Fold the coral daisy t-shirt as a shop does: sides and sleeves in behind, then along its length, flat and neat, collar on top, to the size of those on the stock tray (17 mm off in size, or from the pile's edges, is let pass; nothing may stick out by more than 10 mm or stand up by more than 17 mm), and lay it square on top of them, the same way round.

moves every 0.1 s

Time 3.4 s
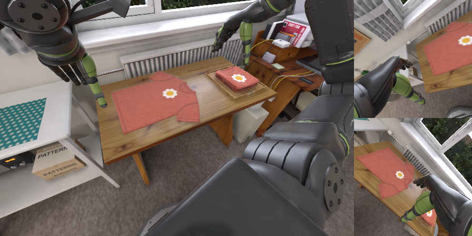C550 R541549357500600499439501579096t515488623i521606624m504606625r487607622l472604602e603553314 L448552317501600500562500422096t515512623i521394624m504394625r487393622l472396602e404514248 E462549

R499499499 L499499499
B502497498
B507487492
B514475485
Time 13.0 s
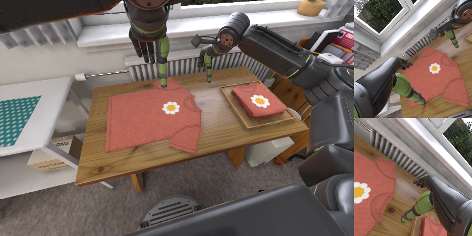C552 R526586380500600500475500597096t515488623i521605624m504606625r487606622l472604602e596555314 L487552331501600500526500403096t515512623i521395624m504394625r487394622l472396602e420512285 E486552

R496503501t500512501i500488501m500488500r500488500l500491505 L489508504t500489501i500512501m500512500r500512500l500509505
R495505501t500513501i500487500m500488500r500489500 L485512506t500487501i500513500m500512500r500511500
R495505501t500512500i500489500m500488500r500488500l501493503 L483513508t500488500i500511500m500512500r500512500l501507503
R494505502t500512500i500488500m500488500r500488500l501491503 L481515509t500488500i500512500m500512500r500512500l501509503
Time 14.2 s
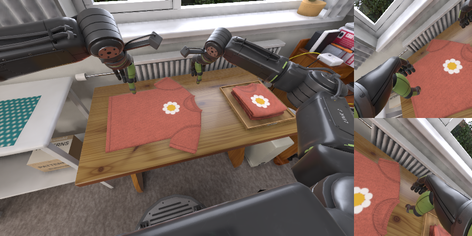C552 R518597385500600500475500597045t515517624i521577625m504578625r488578622l472580610e589559317 L459577346501600500526500403046t515483624i521423625m504422625r488422622l472420610e400530281 E486552

R491510504 L471524514
R492510504 L471525515
R492510504 L471524515
R492509504 L471524514
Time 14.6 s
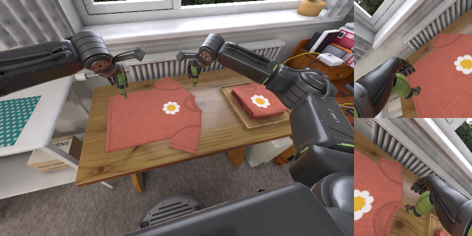C552 R515602387500600500475500597046t515516624i521577625m504578625r488578622l472580610e586562319 L446588353501600500526500403046t515484624i521423625m504422625r488422622l472420610e394537279 E486552

R492509504 L472523514
R492509503 L473523514500501500500e493513496
R492509503 L474522513e494510496
R492508503 L475520513
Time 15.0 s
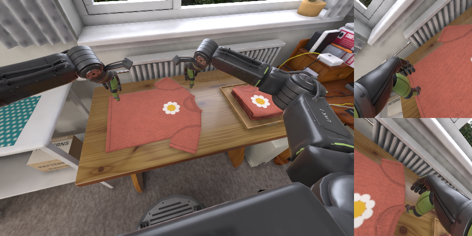C552 R512606388500600500475500597046t515516624i521577625m504578625r488578622l472580610e582564320 L436597358501600499525499403046t515484624i521423625m504422625r488422622l472420610e391543277 E486552

R493508503 L476521512
R494507503 L478519511
R494507503 L479517510
R495506503 L482515509
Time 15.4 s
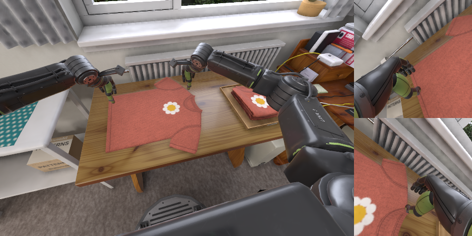C552 R509610390500600500475500597046t515516624i521577625m504578625r488578622l472580610e579565321 L424607364500600499525499403046t515484624i521423625m504422625r488422622l472420610e389548276 E486552

R496505502 L484514508
R496504501 L486512507
R497503501 L489509505
R498501500 L494504502
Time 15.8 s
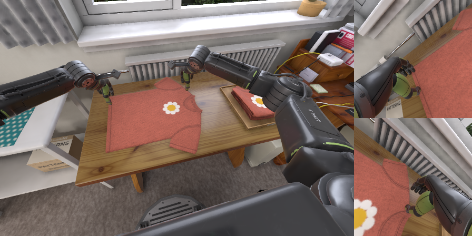C552 R507612391500600500475500597046t515516624i521577625m504578625r488578622l472580610e577566322 L419612367500600500525499403046t515484624i521423625m504422625r488422622l472420610e389552276 E486552

hold
hold
hold
L500499500
hold
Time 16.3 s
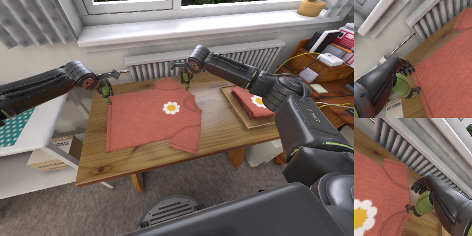C552 R507612391500600500475500597046t515516624i521577625m504578625r488578622l472580610e577567322 L418612367500600500525500403046t515484624i521423625m504422625r488422622l472420610e389552276 E486552

R501499500 L501499499
hold
hold
hold
R499502498 L500502499
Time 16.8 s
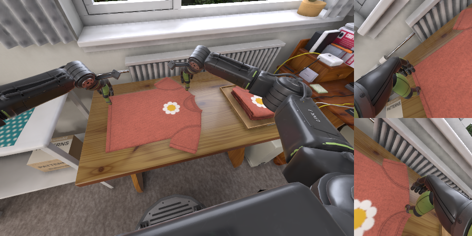C552 R507612391500600500475500597046t515516624i521577625m504578625r488578622l472580610e577567322 L419612367500600500525500403046t515484624i521423625m504422625r488422622l472420610e389552276 E486552

R498506498 L500506499
R496509498501500500500 L501510499501500501500
R496510497 L501511499
R496511497501500500500e498503500 L502511499501500500500
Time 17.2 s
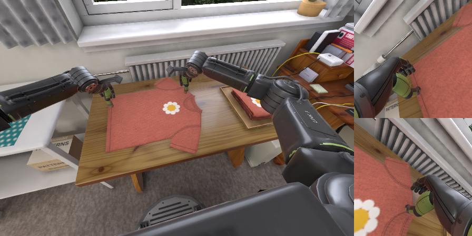C552 R506617391500600501475499597046t515516624i521577625m504578625r488578622l472580610e576569321 L419617367500600501525501403046t515484624i521423625m504422625r488422622l472420610e390554276 E486552

R497511498 L501510499502500500500e501502501
R499509498501500500500 L500508499e501502501
R500507498 L500506499
R501506499 L500506499
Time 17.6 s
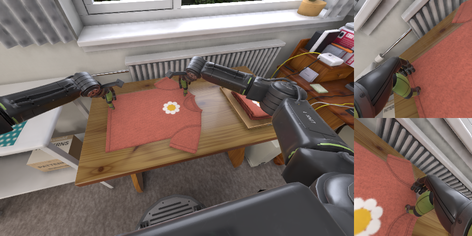C552 R505621390499600502475498597046t515516624i521577625m504578625r488578622l472580610e576570321 L419621367500600502524502403046t515484624i521423625m504422625r488422622l472420610e390555276 E486552

R500504500 L500504499
R500503499 L500503499
R500501499 L500502499
R501500499
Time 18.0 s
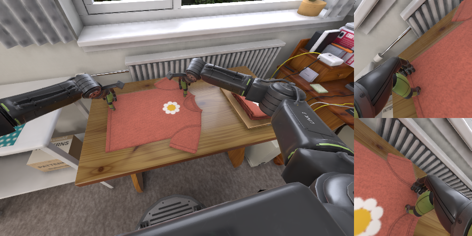C552 R505622390499600502475498597046t515516624i521577625m504578625r488578622l472580610e576571321 L419622367500600502524502403046t515484624i521423625m504422625r488422622l472420610e390556276 E486552

hold
L500499499
hold
hold
hold
L500498498
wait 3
R500500499 L500500499
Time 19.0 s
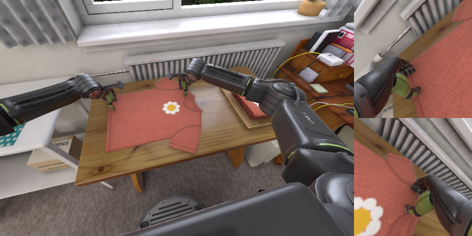C552 R505622390499600502475498597046t515516624i521577625m504578625r488578622l472580610e576571321 L419622367500600502525502403046t515484624i521423625m504422625r488422622l472420610e390556276 E486552

R500502499 L500501499
R500503499 L501502499
R500503499 L501503499
hold
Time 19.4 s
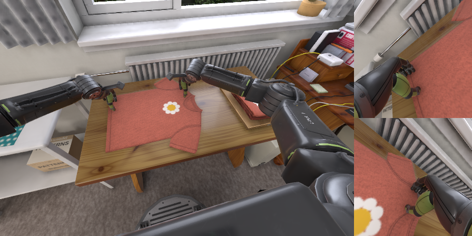C552 R505623391499600502475498597046t515516624i521577625m504578625r488578622l472580610e575571321 L419623367500600502525502403046t514483624i521423625m504422625r488422622l472420610e390557277 E486552

Lt501500501
hold
Li500500501
Rt500505500i500496500m500496500r500495500l500497500 Lt501495500i500504500m500505500r500505500l500503500
R500502499 L500502499i500505500
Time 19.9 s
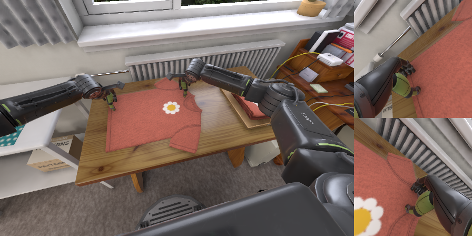C552 R505623391499600502475498597043t515517624i521575625m504575625r488575622l472578610e575571322 L419623367500600502525502403043t514482624i521425625m504425625r488425622l472422610e390557277 E486552

R500501499i500496500m500496500r500495500l500497500 L500501499i500505500m500505500r500505500l500503500
Rt500504500i500496500m500496500r500495500l500497500 Lt501495500i500505500m500505500r500505500l500503500
Rt500504500i500496500m500496500r500495500l500496500 Li500505500m500505500r500505500l500503500
Rt500504500i500496500m500496500r500495500 Lt500495500i500505500m500505500r500505500l500503500
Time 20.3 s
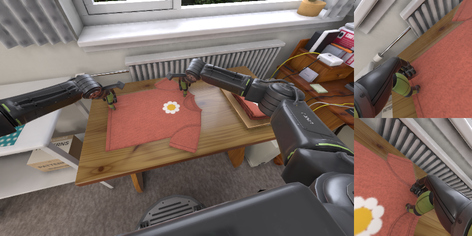C552 R505623391499600502475498597036t515520624i521570625m504570625r488569622l472574610e575571322 L419623367500600502524502403033t515479625i521431625m504431625r488431622l472425610e390557277 E486552

Rt500499500i500496500m500496500r500495500l500496500 Lt500495500i500505500m500505500r500505500l500504500
Ri500496500m500496500r500495500l500496500 Lt500495500i500505500m500505500r500505500l500504500
Ri500496500m500496500r500494500l500496500 Lt500494500i500505500m500505500r500505500l500504500
Ri500496500m500496500r500494500l500495500 Lt500494500i500505500m500505500r500505500l500505500
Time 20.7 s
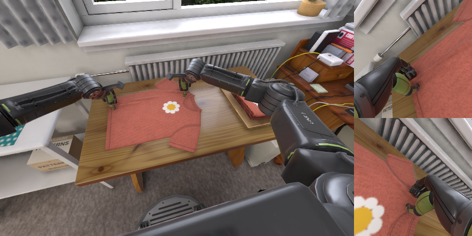C552 R505623391499600502475498597031t515519624i521565625m504565625r488562622l472569610e575571321 L419623367500600502524502403022t515474625i521437626m504437625r488437622l472430610e390557277 E486552

Ri500496500m500496500r500494500l500495500 Lt500494500i500506500m500505500r500505500l500505500
Ri500496500m500496500r500494500l500494500 Lt500494500i500506500m500505500r500505500l500506500
Ri500496500m500496500r500494500l500494500 Lt500493500i500506500m500505500r500506500l500506500
Ri500496500m500495500r500494500l500494500 Lt500493500i500506500m500505500r500506500l500506500
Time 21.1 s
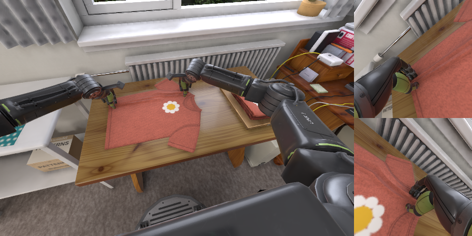C552 R505623391499600502475498597027t515519624i521561625m504561625r488555622l472563610e575571321 L419623367500600502524502403012t514469625i521443626m504443626r488443622l472437610e390557277 E486552

Ri500496500m500495500r500494500l501494500 Lt501492499i500507499m500505499r500506500l500506500
Ri500495500m500495500r500494500l501494500 Lt501492499i500507499m500505500r500506500l501506500
Ri500495500m500495500l500494499 Lt500493499i500507499m500505500r500506500l501507499
Ri500495500m500495500l500494499 Lt500498499m500505499l500506499
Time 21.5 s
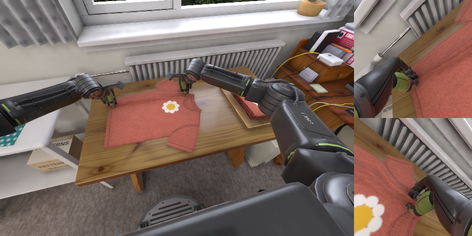C552 R505623391499600502475498597020t515519624i521555625m504554625r487548622l472554609e575571321 L419623367500600502524502403002t515465625i521449626m504448626r487452622l473446609e390557276 E486552

Ri500495500m500495500l500494500 Lt500495499i500503499m500502499l500506500
Ri500495500m500495500 Lt502479493i499511496m500505497
Ri500494499m500495500 Lt504464484i497519492m501509495
Rt501513499m500498499 Lt506455474i496525487m501513493
